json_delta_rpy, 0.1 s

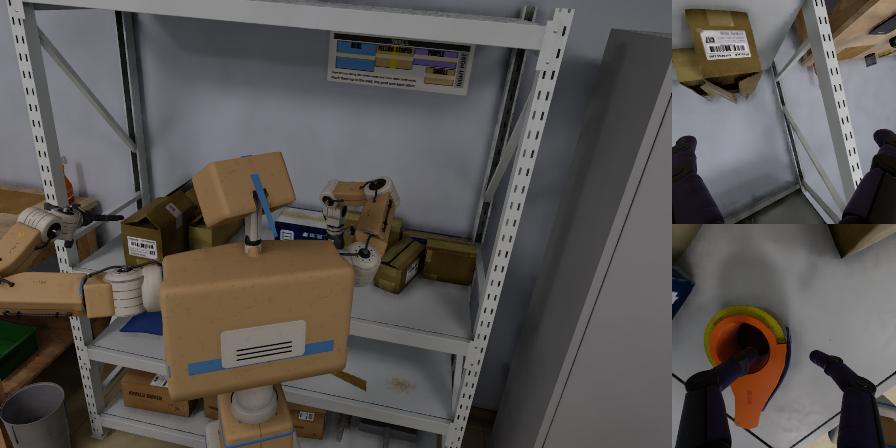R 457 -379 76, 6 -9 -99, -98 -19 -4, 60, tips 0 -39 146, 0 38 146. L 521 414 327, 95 -11 -28, 17 97 20, 126, tips 0 100 127, 0 -101 129. Base. Camera -970 183 976, 84 -33 -43, -33 -94 7

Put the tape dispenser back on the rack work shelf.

{"right": {"position": {"x": -1.0, "y": 1.1, "z": 16.8}}}
